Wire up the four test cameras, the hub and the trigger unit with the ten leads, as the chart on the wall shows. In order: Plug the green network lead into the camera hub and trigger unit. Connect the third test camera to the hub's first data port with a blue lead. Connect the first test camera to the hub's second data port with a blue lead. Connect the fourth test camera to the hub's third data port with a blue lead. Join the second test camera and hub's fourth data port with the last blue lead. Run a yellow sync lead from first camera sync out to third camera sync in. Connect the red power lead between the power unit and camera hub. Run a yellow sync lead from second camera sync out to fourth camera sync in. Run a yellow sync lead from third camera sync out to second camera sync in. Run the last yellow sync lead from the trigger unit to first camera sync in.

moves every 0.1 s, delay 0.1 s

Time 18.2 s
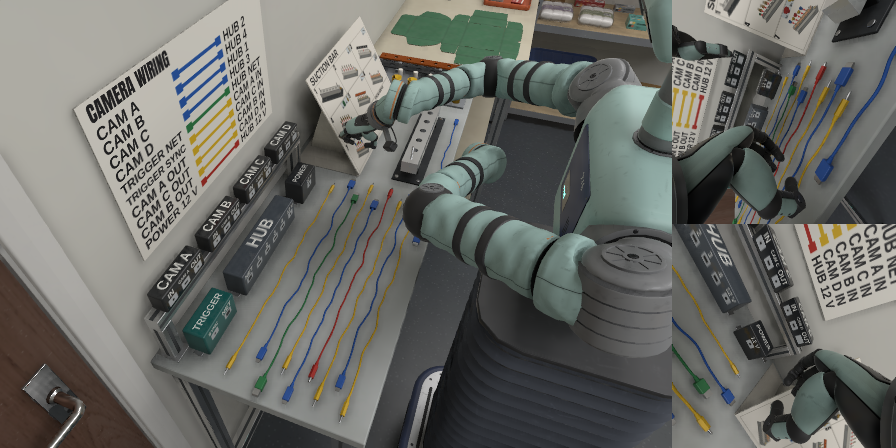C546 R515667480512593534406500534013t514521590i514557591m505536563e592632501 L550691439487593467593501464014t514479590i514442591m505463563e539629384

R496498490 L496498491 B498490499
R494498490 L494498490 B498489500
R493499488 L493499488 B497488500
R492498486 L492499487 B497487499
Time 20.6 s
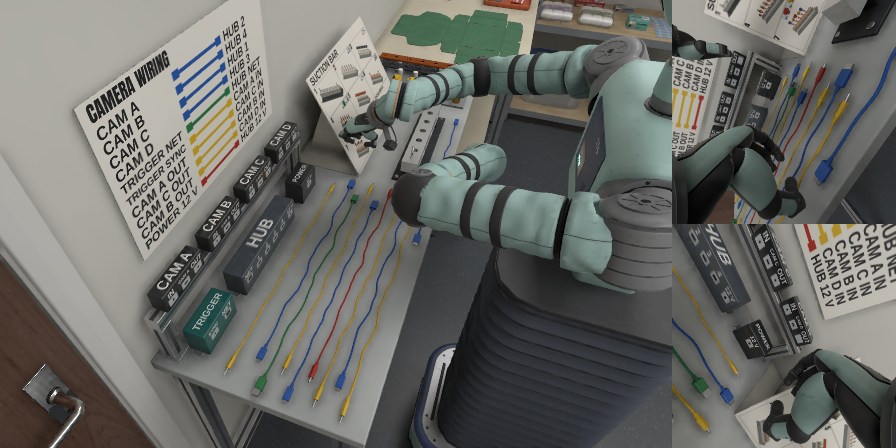C546 R515666481512593534406500534013t514521590i514557591m505536563e587635507 L550691439487594467593501464014t514479590i514442591m505463563e535626389

hold
hold
L501504499
L501511500500499500500
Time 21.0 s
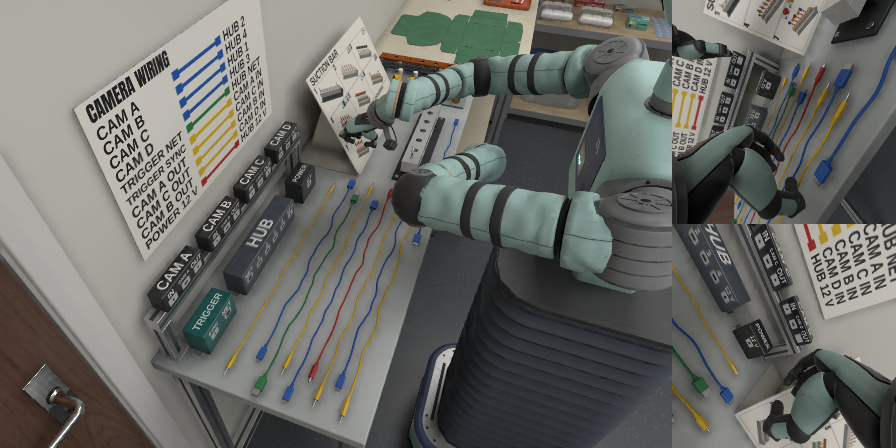C546 R515666481512593534406500534013t514521590i514557591m505536563e587635507 L550692439487594467593501464014t514479590i514442591m505463563e535626389

L501520501
L502527502500499500500
L502525501
L501520500
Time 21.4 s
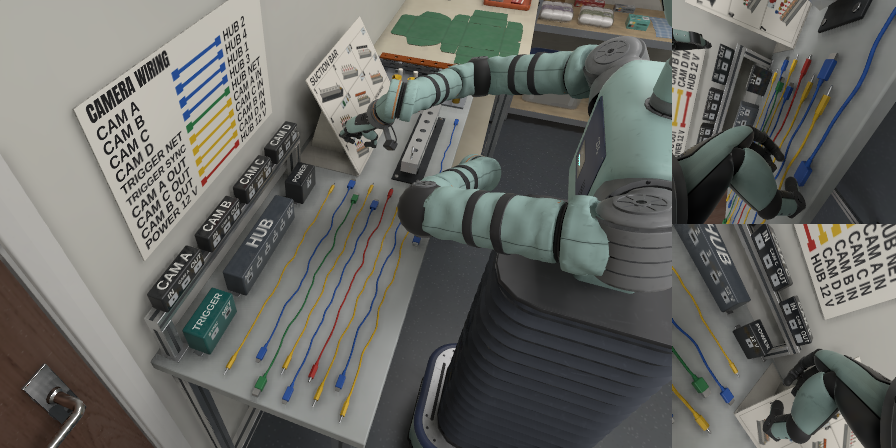C546 R515666481512593534406500534013t514521590i514557591m505536563e587635507 L550702440488593466594500466014t514479590i514442591m505463563e538633389

L500514499
L501508498
L501503499
Li500500501
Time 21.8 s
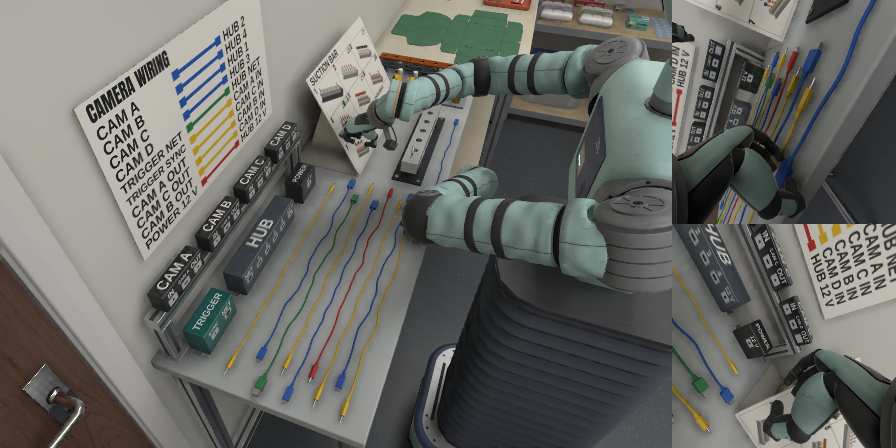C546 R515666481512593534406500534013t514521590i514557591m505536563e587635507 L550708440487593466594500466014t514479590i514442591m505463563e541637389

hold
hold
Lt501495501i500504501
hold
L501500498t501496500i501504500
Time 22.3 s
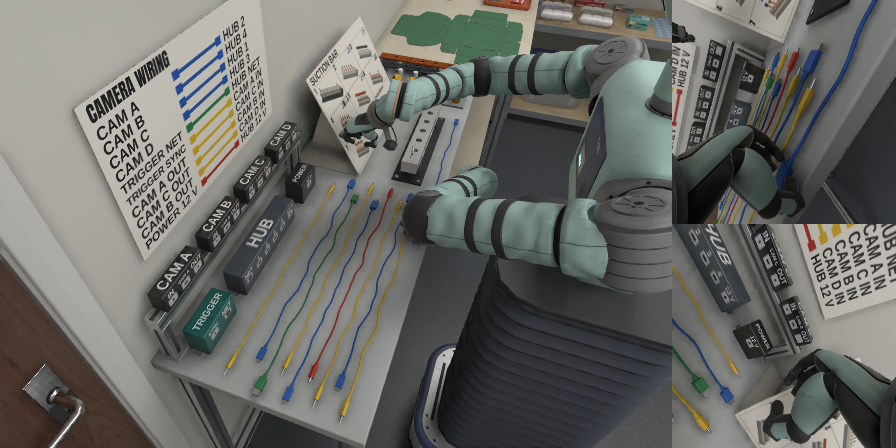C546 R515666481512593534406500534013t514521590i514557591m505536563e587635507 L550708441487593467594501466011t514477590i514443591m505463563e541637389

Li501505500
hold
Lt500499500i500504501
Li500502500
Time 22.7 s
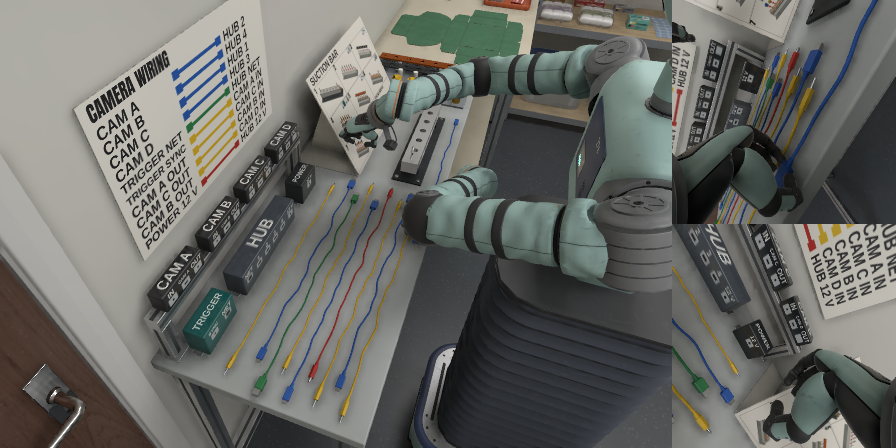C546 R515666481512593534406500534013t514521590i514557591m505536563e587635507 L550708441487593467594501466007t514475590i515447591m505463563e541637389

Lt501493497i501507497m500500497
Lt502487494i503513494
Lt502486493i503514493
Lm500500497
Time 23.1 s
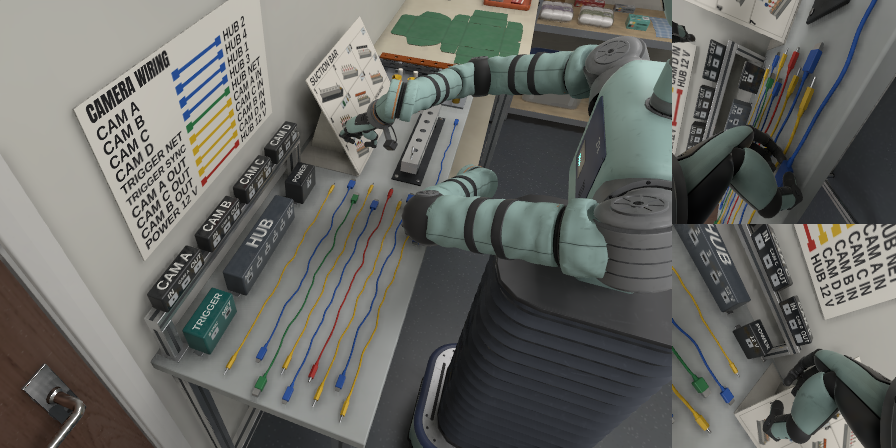C546 R515666481512593534406500534013t514521590i514557591m505536563e587635507 L550708440487593467594501466005t515474590i517448591m505463560e541637389

hold
Lt502486493m500500497
L501498498m500500497
L500495497
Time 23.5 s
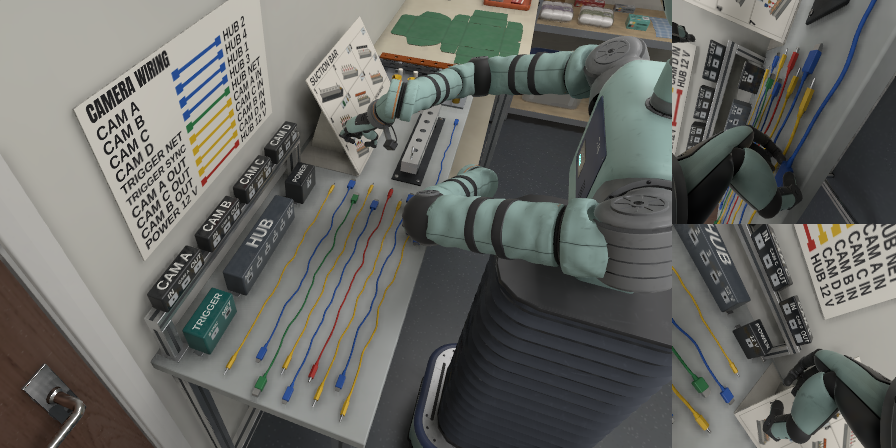C546 R515666481512593534406500534013t514521590i514557591m505536563e587635507 L551708441487593467594501466005t515473590i515448591m505463557e541637389

L499491494
L497489490t501490495i502510495m500500498
L494490482t500494497i501507497m500500498
L492493473t500493497
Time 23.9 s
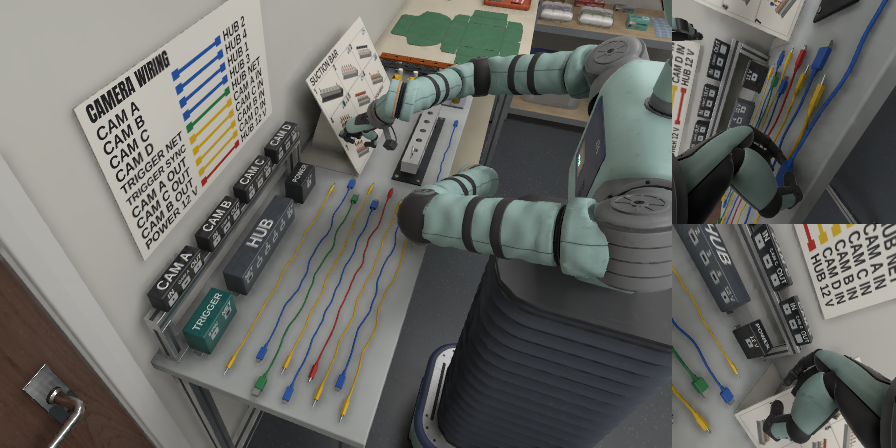C546 R515666481512593534406500534013t514521590i514557591m505536563e587635507 L549704437487594467594500465005t515473590i516449591m505463554e538635388

L488496465t500491496i501509496m500499499
L485498459t501490495i502510495m500499499e480496466
L485499455t501488495i502512494e481497462
L485499455t502487494i503513493
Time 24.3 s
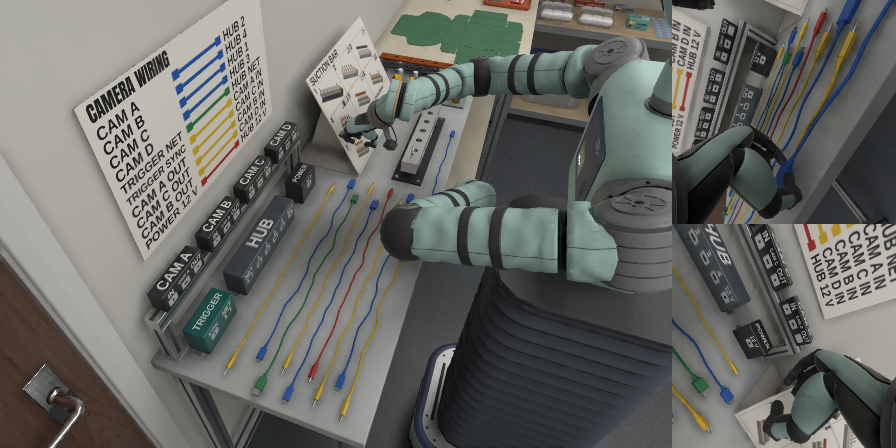C546 R515667481512593534406500534013t514521590i514557591m505536563e587635507 L543703422487594467594501465005t515473590i515449591m505462553e530632376

L485499455t502485493i503514492
R501499499 L485499456t502485492
R501504498 L485499456
R500509496 L485499456
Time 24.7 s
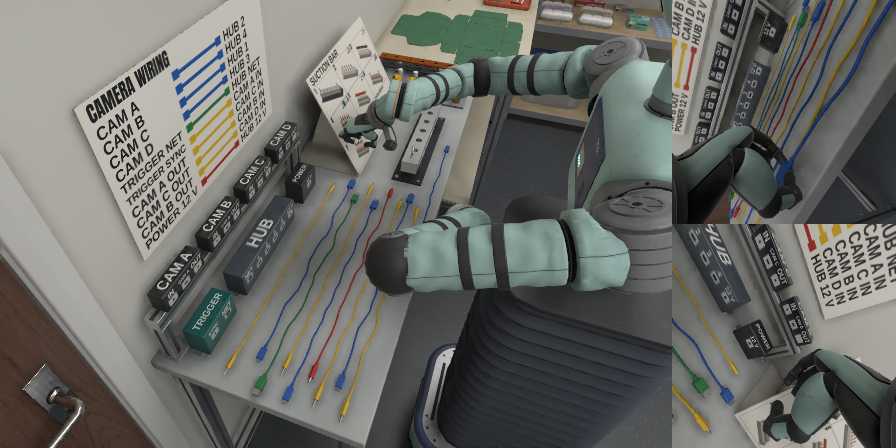C546 R515667481512593534406500534013t514521590i514557591m505536563e587636507 L536703402488594467594500465005t515473590i515449591m505462553e523630358

R499515495 L485499456
R499520494 L485499456
R499522493 L485499456e501482459
R499522493 L485499456e503480461
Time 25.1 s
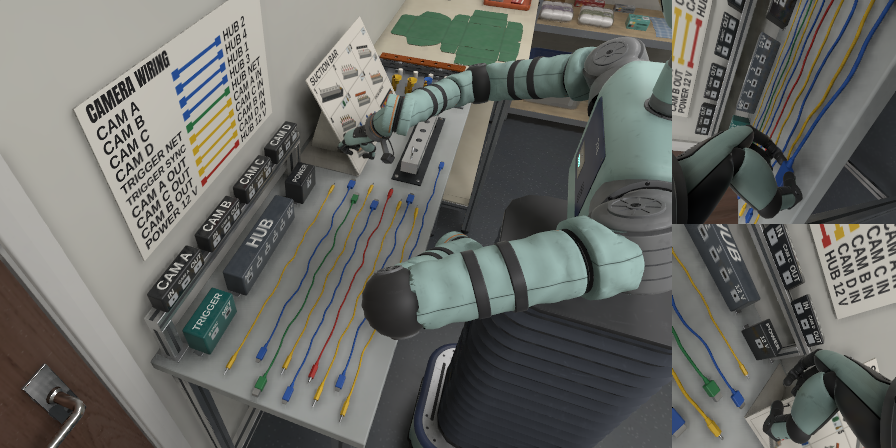C546 R514675478513593534406500534013t514521590i514557591m505536563e587639505 L529703383488594467594500465005t515473590i515449591m505462553e521625338

R499522494 L485499456e506480460
R499523494 L485499457499499500500e508480461
R498521494 L485498457e511479463
R499520494 L486499458e513480465
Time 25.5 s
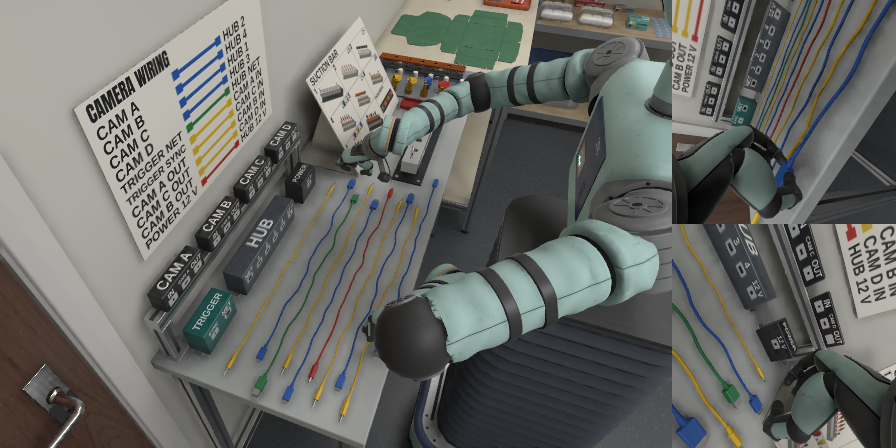C546 R513686476513593534406500534013t514521590i514557591m505536563e587643502 L522704363488593467594500466005t515473590i515449591m505462553e524616320

R500516495 L488499463e513483471
R500511497 L490500471e511488479
L493503480t501487494i502512494
L496506487t500492496i501507496
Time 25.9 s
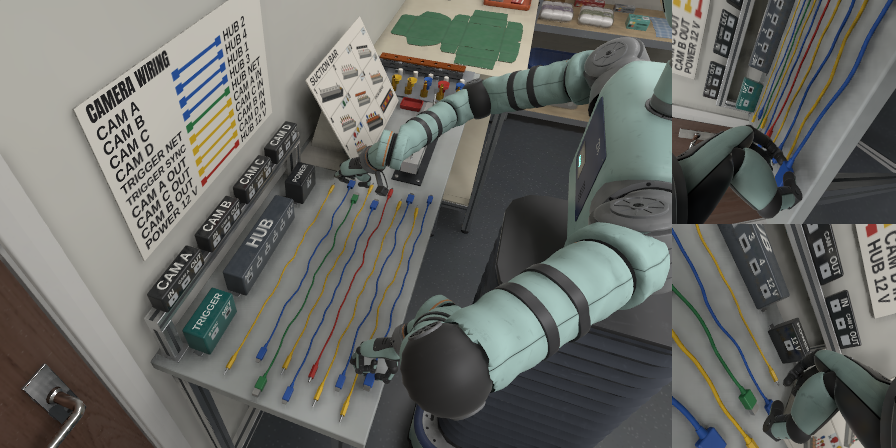C546 R512692474512593534406500534013t514521590i514557591m505536563e587645499 L516704348488593466594500466005t515473590i515449591m505462553e529608307

R502499501 L498507491t500493497i501506497e506507492
L499505494t501495498i501504498e506507492
L500502497t500499500i500502500
Lt500501500i500501500
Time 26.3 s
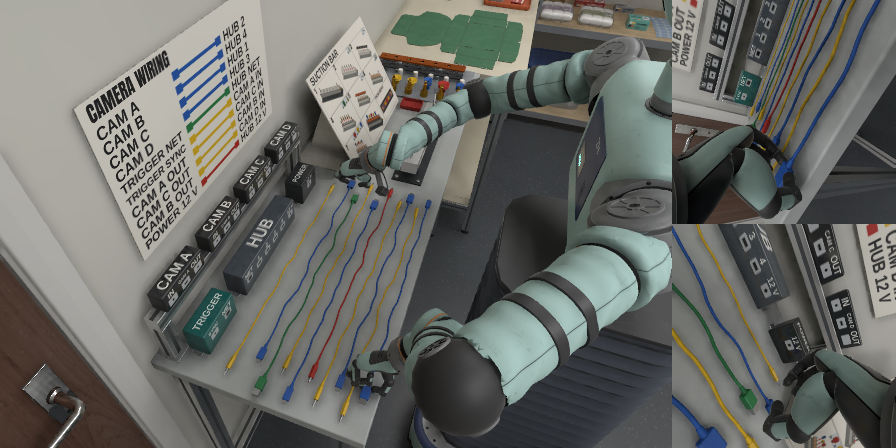C546 R512692474512593534406500534013t514521590i514557591m505536563e587645499 L515707345488593466594500466006t515474590i515449591m505462553e532610303

R501499500 Lt500501500i500499500
Lt500502500i500498500
Lt500502500i500497500
Lt500505501i499495500m500501502
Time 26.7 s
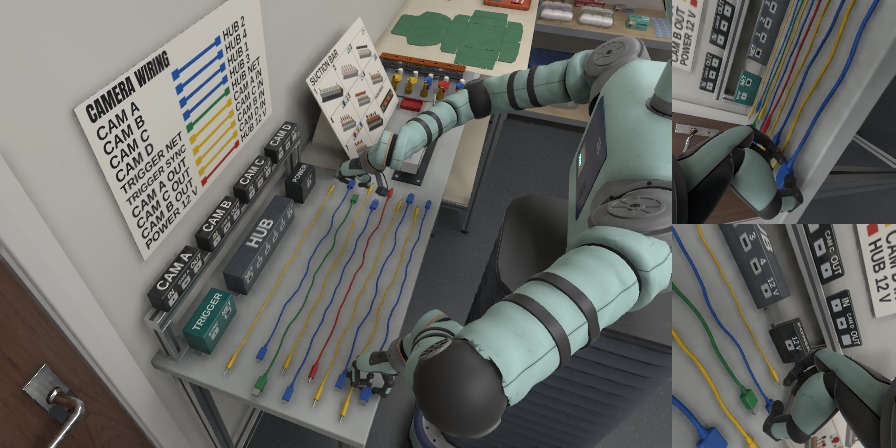C546 R512692474512593534406500534013t514521590i514557591m505536563e587645499 L515707344488593466594500466009t514476591i515447592m505462553e532610303

Lt500504500i499494500m500501505
Lt500502500i499495500
Lt500501499i500498500m500500505
Li500501500m500500505
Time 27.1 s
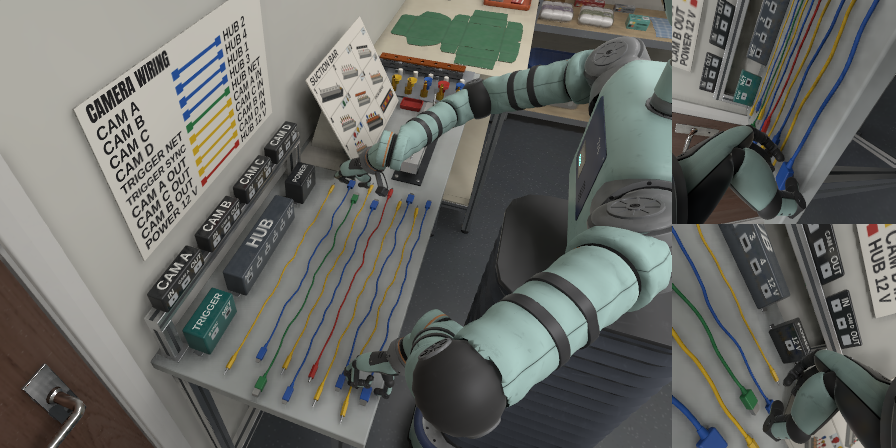C546 R512692474512593534406500534013t514521590i514557591m505536563e587645499 L515707345488593466594500466015t514480591i514441591m505463557e532610303

Lt500499500i500501500m500500504
Li500501500
L501492501m500500501
L500484501
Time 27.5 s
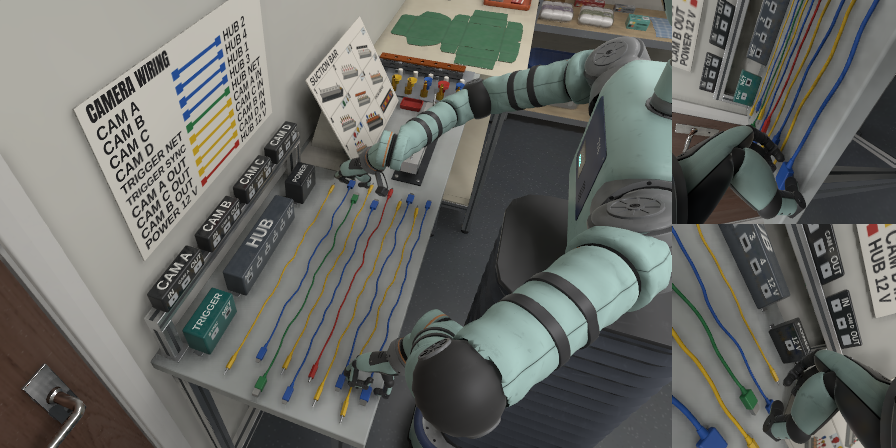C546 R512692474512593534406500534013t514521590i514557591m505536563e587645499 L515707345488593466594500466014t514479591i514442591m505463562e532610303

L496474500
L489469501
L472477502e501480500
L457488503e495486508
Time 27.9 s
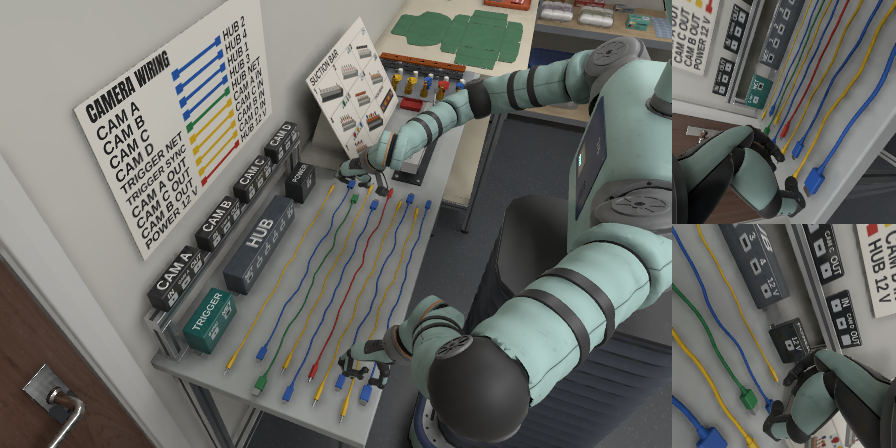C546 R512692474512593534406500534013t514521590i514557591m505536563e587645499 L511697345488593466594500466013t514479591i514442591m505463562e534603300

L450493504e492489511
L448494504e490493515
L449494504e489497517
L451493504i500501500e489498518
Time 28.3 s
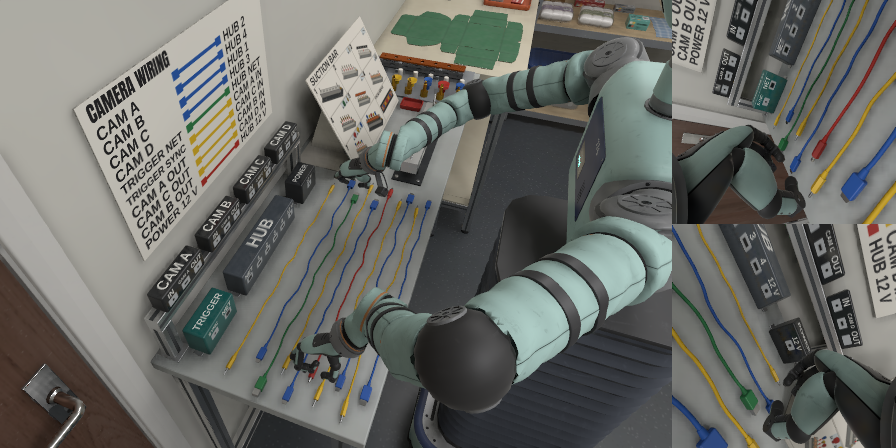C546 R512692474512593534406500534013t514521590i514557591m505536563e587646499 L488695346488593466594499466013t514479591i514442591m505463562e531598304

L456494503e489499519
L462494503e490501518
L473496502
L485497502
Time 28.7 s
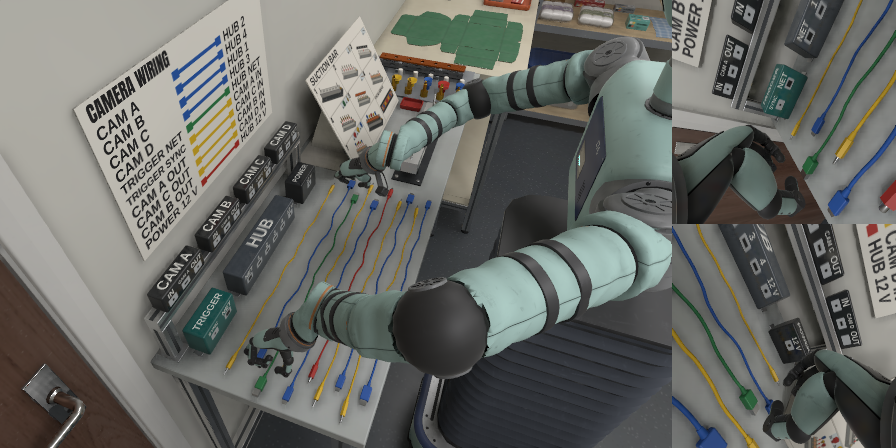C546 R512692474512593534406500534013t514521590i514557591m505536563e587645499 L469693348488593466594499466013t514479591i514443591m505463562e527597312

L494497501
hold
hold
hold
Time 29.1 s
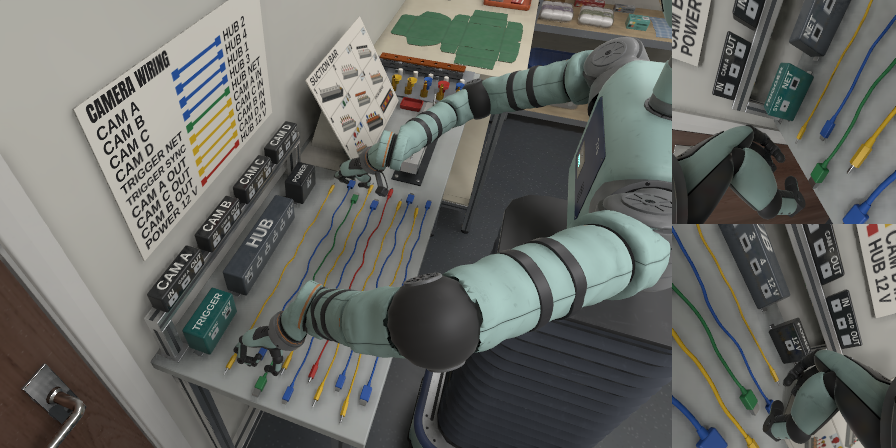C546 R512692474512593534406500534013t514521590i514557591m505536563e587646499 L466692348488593466594500466013t514479591i514443591m505463562e526597314

hold
hold
R501499501 L502499501
hold
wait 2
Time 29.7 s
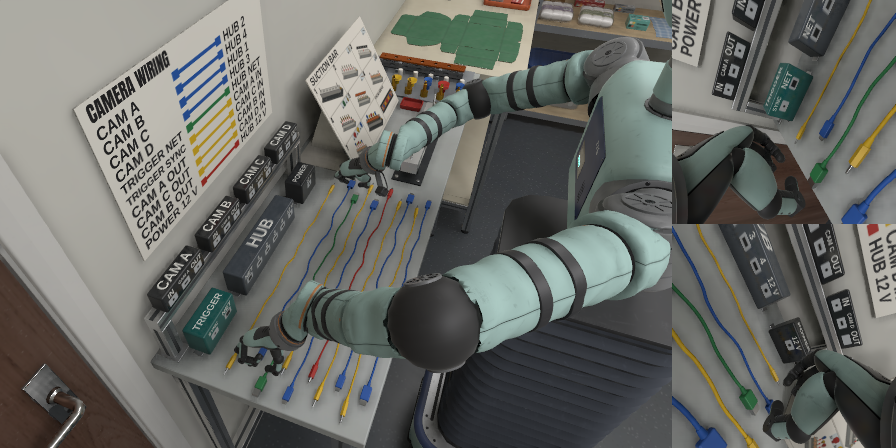C546 R512693474512593534406500534013t514521590i514557591m505536563e587646499 L466693348488593466594500466013t514479591i514443591m505463562e526598314

L502499501e502507495
Le505516488
Le507522485
Le510524482
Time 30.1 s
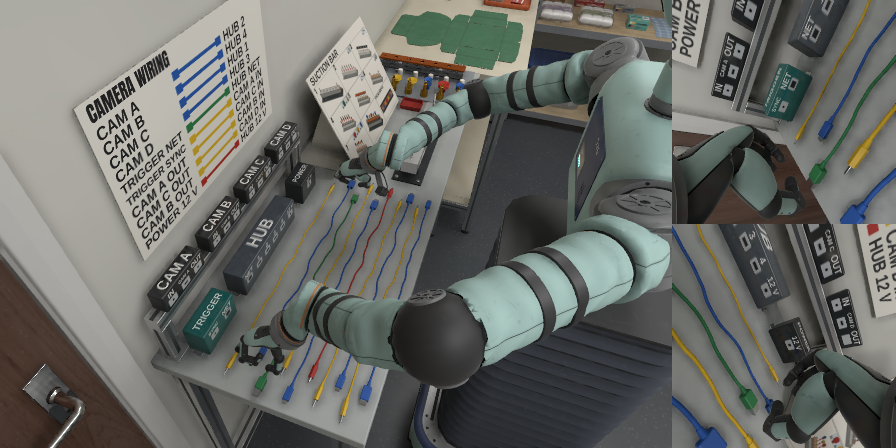C546 R512693474512593534406500534013t514521590i514557591m505536563e587646499 L466693348488593466594500466013t514479591i514443591m505463562e527601311

L501498500e509525486
Le510525487
Le510526489
Le510528491
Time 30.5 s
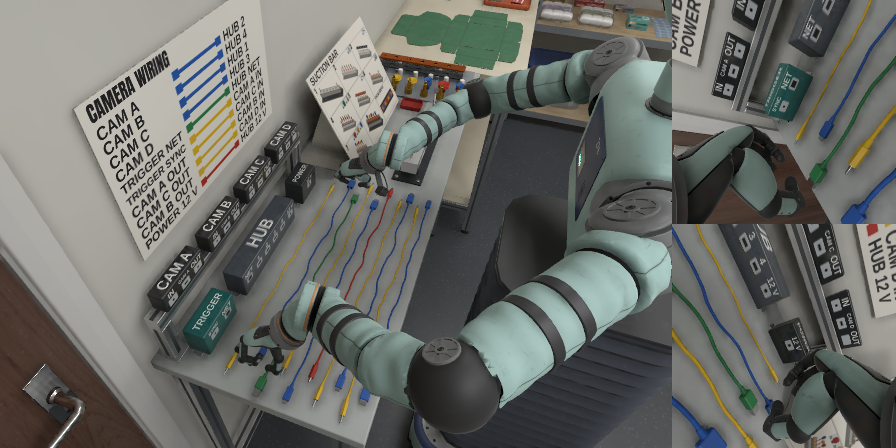C546 R512692474512593534406500534013t514521590i514557591m505536563e587645499 L466693348488593466594500466013t514479591i514443591m505463562e531611304

Le511528492
Le512529494
Le512531496
Le513533499
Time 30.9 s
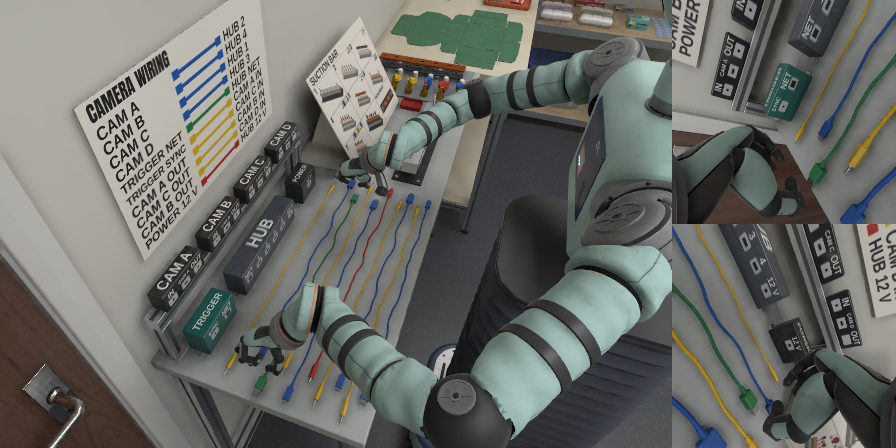C546 R512692474512593534406500534013t514521590i514557591m505536563e587645499 L466693348488593466594499466013t514479591i514443591m505463562e536623300

Le510526501
hold
L501498501
hold
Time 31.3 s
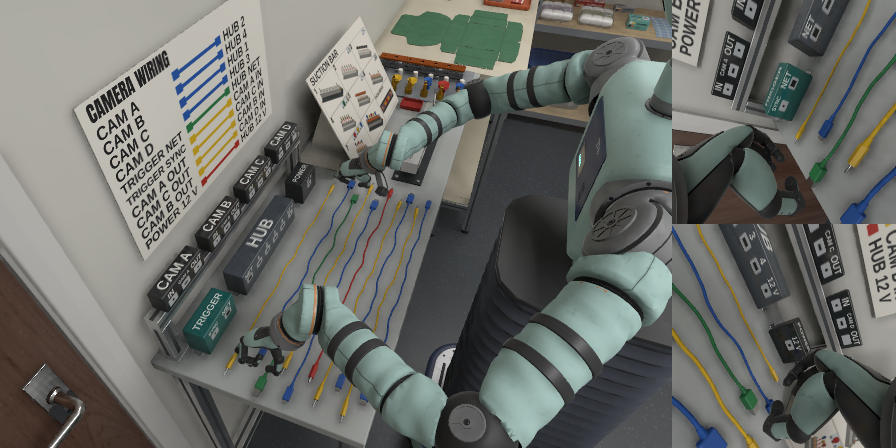C546 R512692474512593534406500534013t514521590i514557591m505536563e587645499 L466693348488593466594500466013t514479591i514443591m505463562e540633300

hold
R502505501 L501504501
R502512501 L501512500
R502520501500501500500 L501520500
R503526502 L500525501
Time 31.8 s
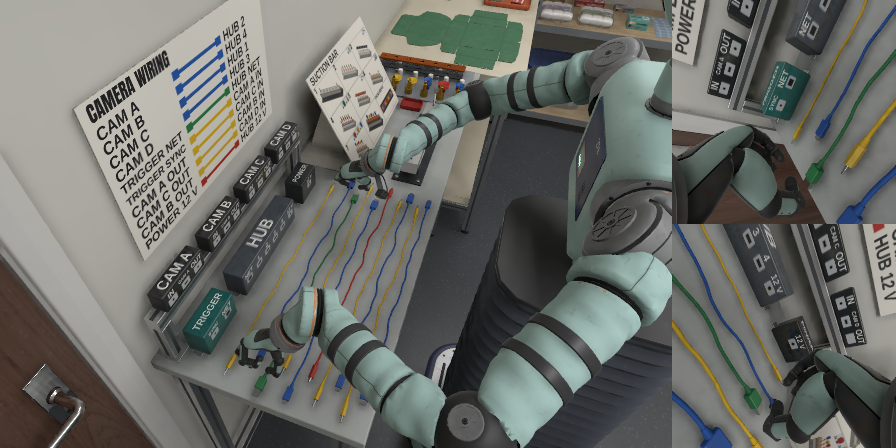C546 R512695474512593534406500534013t514521590i514557591m505536563e587646498 L466696348488593466594500466013t514479591i514443591m505463562e541634300

R503524501 L500523501
R502518500 L501518501
R501512500 L502512500
R501508501 L502507500
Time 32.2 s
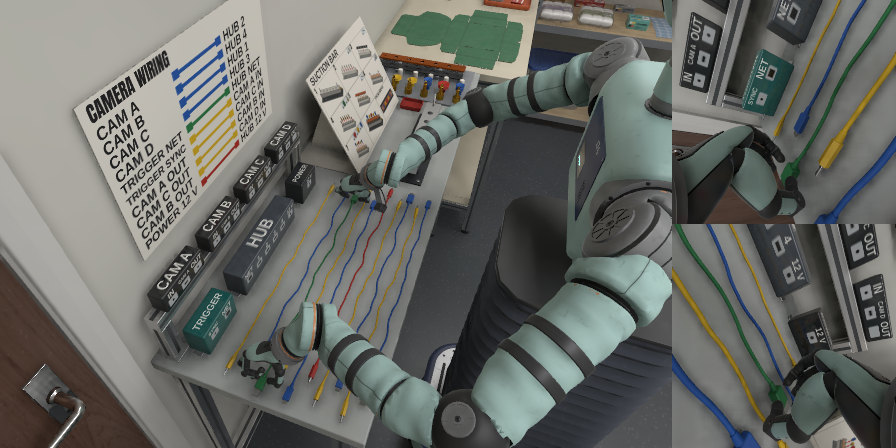C546 R513706474513593534406500535013t514521590i514557591m505536563e588650496 L466706348488593466594500466013t514479591i514443591m505463562e541640304

R502504500 L501503500
hold
Li500499501
Ri500500501
